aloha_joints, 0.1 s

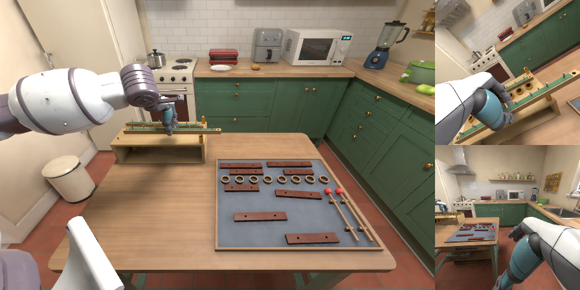R joints 13 58 64 111 117 -101 3, 401 -551 1152, -7 55 -83, 92 35 15, 119, tips 21 -13 152, 30 130 154, 6 130 155. L joints 147 102 -113 131 49 -85 73, 532 573 1000, 5 5 -100, -72 -69 -7, 11, tips 21 -43 153, 34 -74 154, 9 -75 154. Torso joints 406. Base. Head 40 38. Camera 212 56 1370, 60 51 -61, 65 -76 0
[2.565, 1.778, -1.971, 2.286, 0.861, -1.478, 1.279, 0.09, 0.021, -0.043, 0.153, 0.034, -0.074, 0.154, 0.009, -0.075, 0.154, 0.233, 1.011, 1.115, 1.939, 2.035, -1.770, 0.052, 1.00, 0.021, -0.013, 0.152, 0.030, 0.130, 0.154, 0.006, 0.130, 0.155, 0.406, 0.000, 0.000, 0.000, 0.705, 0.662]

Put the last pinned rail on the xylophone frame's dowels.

[2.575, 1.847, -1.949, 2.207, 0.864, -1.422, 1.155, 0.00, 0.023, -0.058, 0.148, 0.033, -0.065, 0.151, 0.009, -0.069, 0.151, 0.234, 1.014, 1.115, 1.939, 2.036, -1.771, 0.054, 1.00, 0.021, -0.013, 0.152, 0.030, 0.130, 0.154, 0.006, 0.130, 0.155, 0.405, 0.000, 0.000, 0.000, 0.705, 0.662]
